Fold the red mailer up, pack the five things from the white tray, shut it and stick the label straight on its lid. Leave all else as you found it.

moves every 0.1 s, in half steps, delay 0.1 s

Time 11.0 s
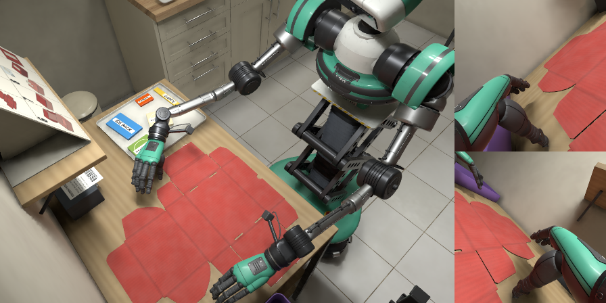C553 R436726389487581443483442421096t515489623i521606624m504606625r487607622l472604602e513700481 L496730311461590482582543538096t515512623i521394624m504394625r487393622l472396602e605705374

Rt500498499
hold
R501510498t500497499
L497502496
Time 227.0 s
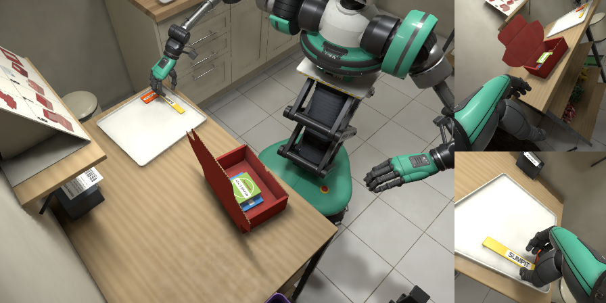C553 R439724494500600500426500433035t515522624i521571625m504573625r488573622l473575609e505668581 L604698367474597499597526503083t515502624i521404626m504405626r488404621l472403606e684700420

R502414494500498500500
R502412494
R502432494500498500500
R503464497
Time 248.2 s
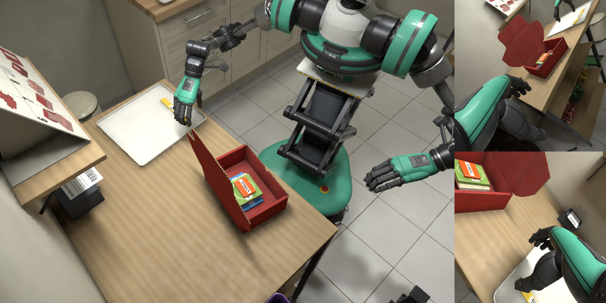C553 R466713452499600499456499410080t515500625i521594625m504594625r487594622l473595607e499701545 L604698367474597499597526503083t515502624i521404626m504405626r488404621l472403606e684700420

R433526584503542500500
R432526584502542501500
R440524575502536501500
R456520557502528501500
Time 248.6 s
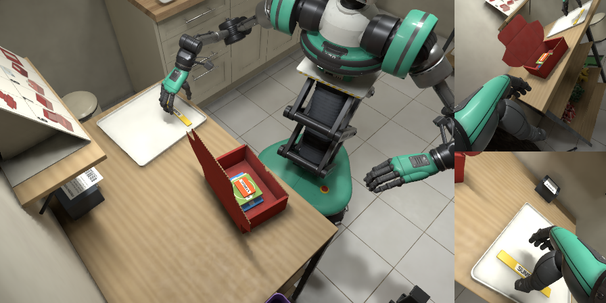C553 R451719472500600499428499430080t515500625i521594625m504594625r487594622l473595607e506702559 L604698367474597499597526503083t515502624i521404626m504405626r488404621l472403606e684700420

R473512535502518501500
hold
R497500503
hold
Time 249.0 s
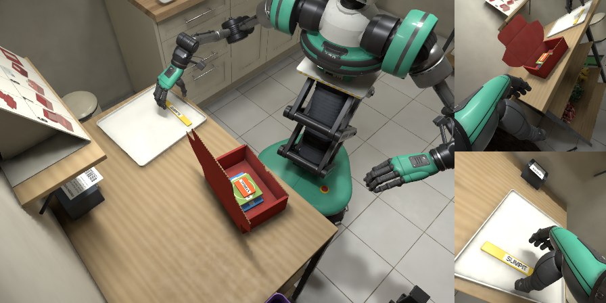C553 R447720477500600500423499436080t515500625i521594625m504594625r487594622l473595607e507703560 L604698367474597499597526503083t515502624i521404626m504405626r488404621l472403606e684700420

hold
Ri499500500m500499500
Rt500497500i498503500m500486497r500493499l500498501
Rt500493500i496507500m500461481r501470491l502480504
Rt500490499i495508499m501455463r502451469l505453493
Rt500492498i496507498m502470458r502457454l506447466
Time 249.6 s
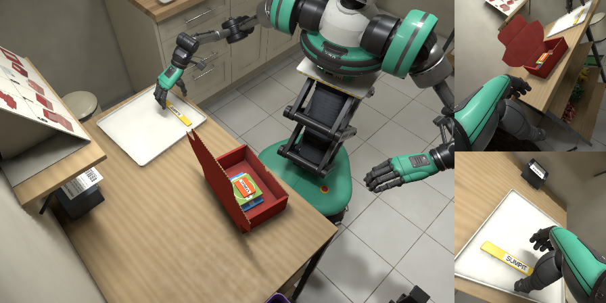C553 R447720477499600500423500436073t515494625i518600625m504564614r488572617l474581611e507702560 L604698367474597499597526503083t515502624i521404626m504405626r488404621l472403606e684700420

Rm502488473r502479457l504469453
Rl501492465
Ri500501500m500499494l499502486
Rr500501497l501500497
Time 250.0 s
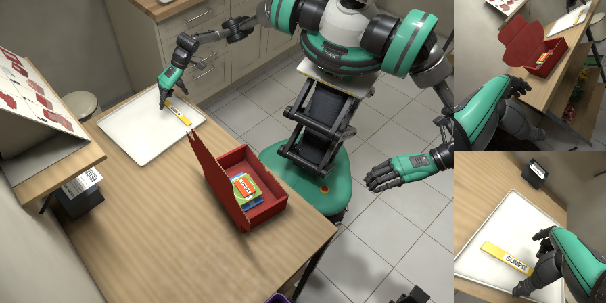C553 R447720477499600500423500436071t515489623i515605623m506544579r490540569l479538566e507702560 L604698367474597499597526503083t515502624i521404626m504405626r488404621l472403606e684700420

Rl501500498
R499504502t501509502i500490502r500500499l501500497
R498516506t501515502i500484502
R498528509t501515499i500485497
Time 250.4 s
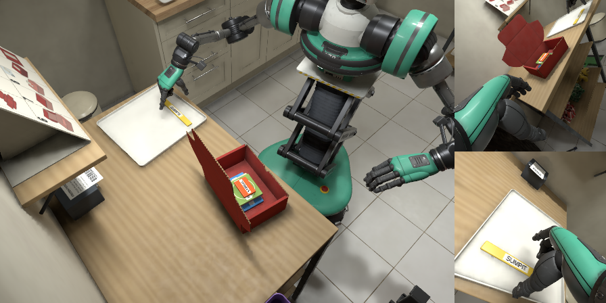C553 R447721477499600500423499436064t515493624i515599625m506544575r490540566l479539561e508703561 L604698367474597499597526503083t515502624i521404626m504405626r488404621l472403606e684700420

R498532509500498500500t500511493i500489491
R498534506t499510487i500489484
R499534504t500510485i501489487
R500534503t501511489i501491492
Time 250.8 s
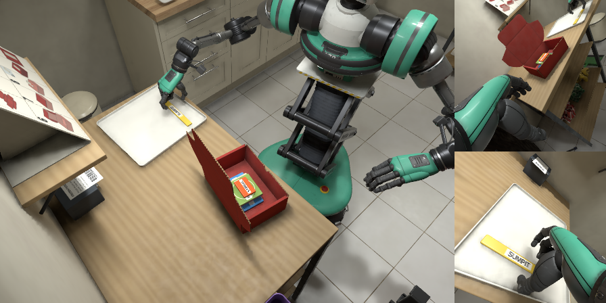C553 R447727478499600500424500436040t515509618i515582616m506544575r490540566l479539560e510704562 L604698367474597499597526503083t515502624i521404626m504405626r488404621l472403606e684700420

R500534500t500503498i500500499
R500534500t499498500i500499499
R500534500t500502498i500498499
R500528500t500502497
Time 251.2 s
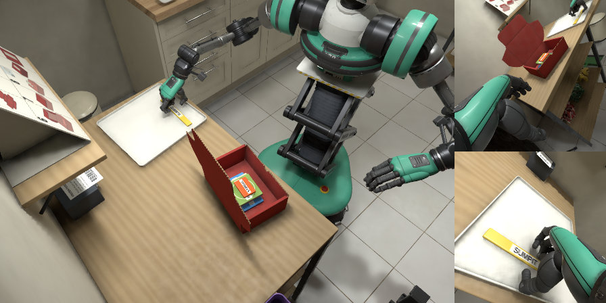C553 R446736479500600500424500436030t515515609i516576608m506544575r490540566l479539560e513707562 L604698367474597499597526503083t515502624i521404626m504405626r488404621l472403606e684700420

R502516501t501503498
R502508501
Rt501503499i501497499m500500498r500500499l500500499
Rt501506499i501495499m500500497r500500497l500500497
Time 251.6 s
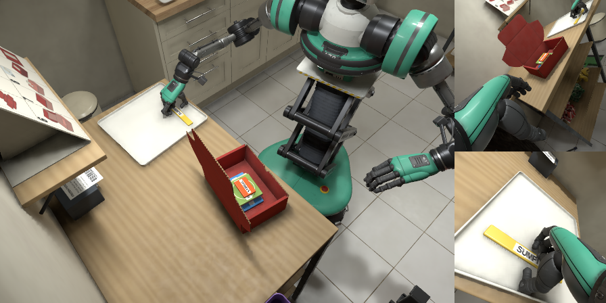C553 R447739479500600500424500435025t516519606i517573607m506544575r490540566l479539560e514707562 L604698367474597499597526503083t515502624i521404626m504405626r488404621l472403606e684700420

Rt500506499i501494499m500500497l501500497
R500502500t500499501i499502501m500500501r500500501l500500501
R500504500t500497501l500500502
Ri499505501
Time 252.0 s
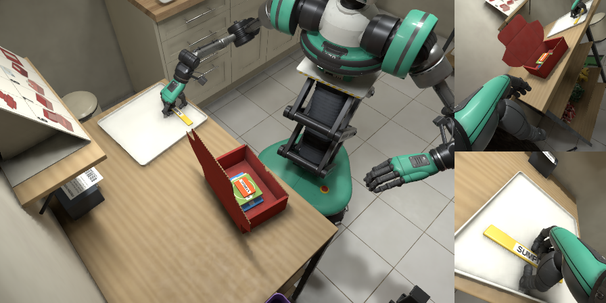C553 R447739479499600500424499436019t517523606i517569606m506544573r490540564l479539559e514707562 L604698367474597499597526503083t515502624i521404626m504405626r488404621l472403606e684700420

Ri499504501m500500501
Rt500498501
hold
Rt500503500i500498501
Rt501509500i501491501
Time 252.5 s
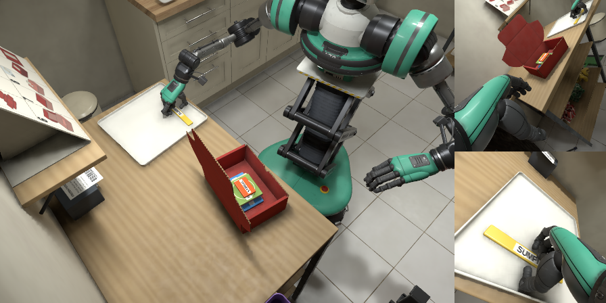C553 R447739478499600500424499435022t517521606i517572607m506544574r490540566l479539560e514707562 L604698367474597499597526503083t515502624i521404626m504405626r488404621l472403606e684700420

Rt501511500i501489501
Rt501509500i501491501
Rt500497500i500501500
Rt500499499i500499499m500500497r500501498l501500498
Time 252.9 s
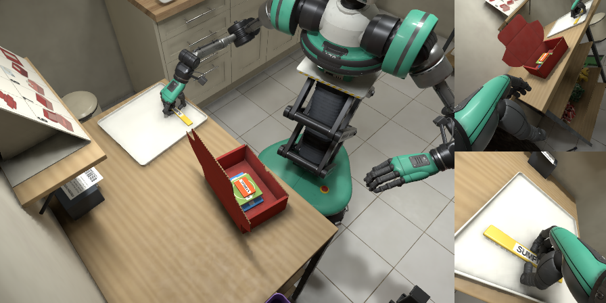C553 R446739478499600499424499436010t517529607i518564608m506544574r490540566l479539560e514707562 L604698367474597499597526503083t515502624i521404626m504405626r488404621l472403606e684700420

R502506501501500498500r500500497
Rt500502499i500497499m500500497r500500497l501500497
R500500500t500503500m500500497r500500497
R500494500i500497500m500500497r500500497l500500497
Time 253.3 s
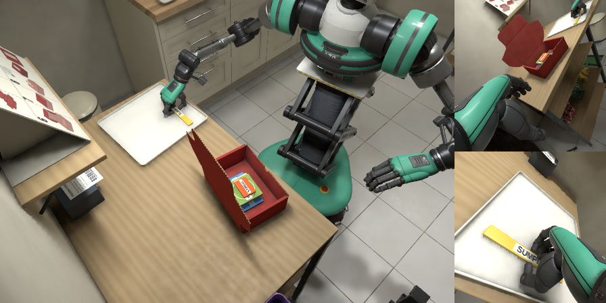C553 R447739478499600500424499436011t517528606i518564606m506544571r490540563l479539557e514707562 L604698367474597499597526503083t515502624i521404626m504405626r488404621l472403606e684700420

R500482500t500503499i500496500m500500497r500500497
R500464500m500500497l500501498
R500450500t501504499i501496499m500500497r500501498l500501498
R500446500i501495498
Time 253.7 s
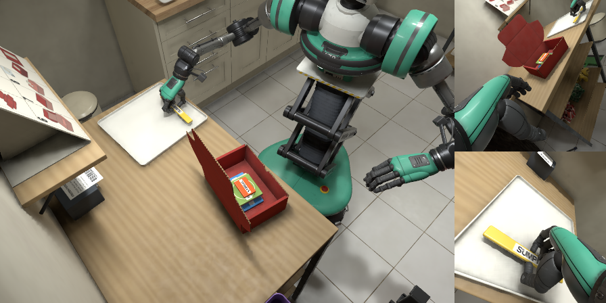C553 R447734479500600500423500436010t517529606i518564608m506544567r490540559l479540554e513706562 L604698367474597499597526503083t515502624i521404626m504405626r488404621l472403606e684700420

R500454500
R500476500m500501499r500501499l500501499
R500492500
hold
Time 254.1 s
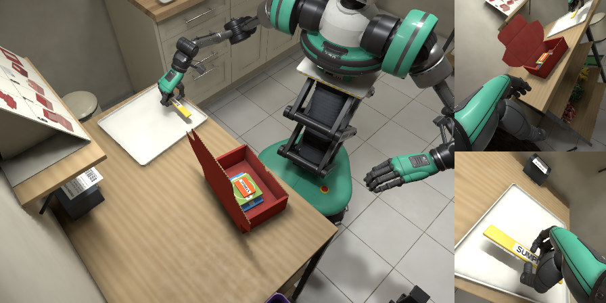C553 R447726479500600500424500436011t518529607i518564608m506545565r490541558l478541552e510704561 L604698367474597499597526503083t515502624i521404626m504405626r488404621l472403606e684700420

hold
R527484465500498500500
R554470431500496500500
R565462416500494500500
R565462416500494500500
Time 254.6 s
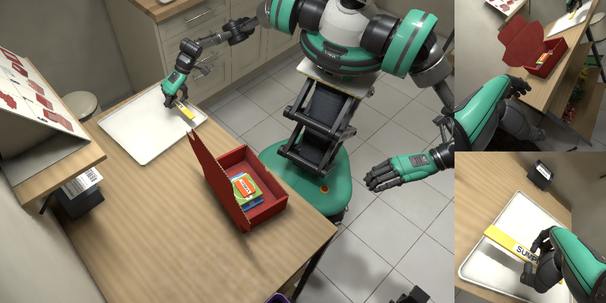C553 R452723471500600500425500434011t518529607i518564608m506545564r490542558l478541552e507704558 L604698367474597499597526503083t515502624i521404626m504405626r488404621l472403606e684700420

R563464417500494500500
R563464417
R563464417498494499500
R563466417498494499500
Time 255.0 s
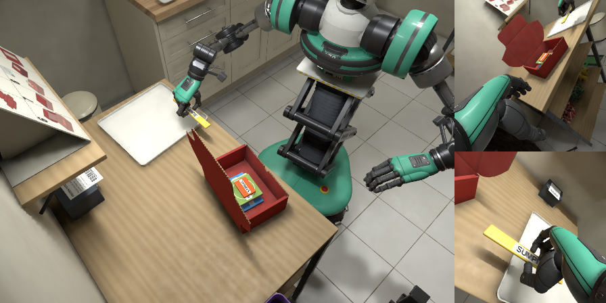C553 R468714451499600500428500431011t518529607i518564608m506545564r490542558l478541552e500704540 L604698367475597499597525503083t515502624i521404626m504405626r488404621l472403606e684700420

R562472413500494500500
R560482409500494500500
R558492408498494499500
R558498408498494499500
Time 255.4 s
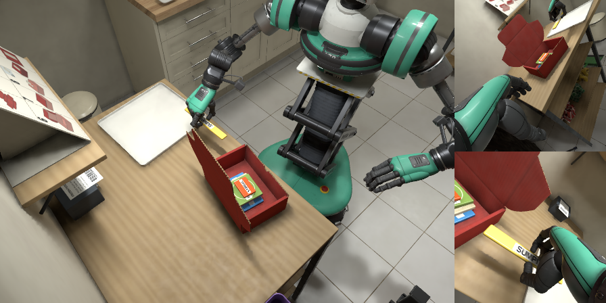C553 R480709434499600501430500428011t518529607i518564608m506545564r490542558l478541552e499704525 L604698367475597499597525503083t515502624i521404626m504405626r488404621l472403606e684700420

R558502405498494499500
R557504404498494499500
R557504406499494502500
R557502406499494502500
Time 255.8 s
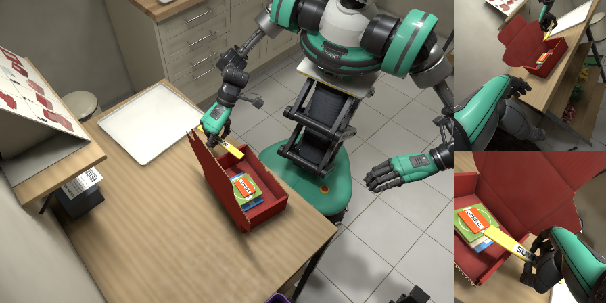C553 R492709413500600501434501425011t518529607i518564608m506545564r490542558l478541552e503704505 L604698367475597499597525503083t515502624i521404626m504405626r488404621l472403606e684700420

R557504406
R556508408498498499500e522466432
R546530419e506460450
R535552435497500500500e512478468
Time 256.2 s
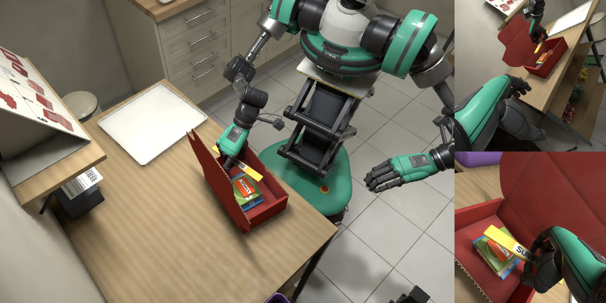C553 R505710392500600501436501423011t518529607i518564608m506545564r490542558l478541552e509698487 L604698367475597499597525503083t515502624i521404626m504405626r488404621l472403606e684700420

R520562464
R506558490t499503498r499501500
R499538502
hold
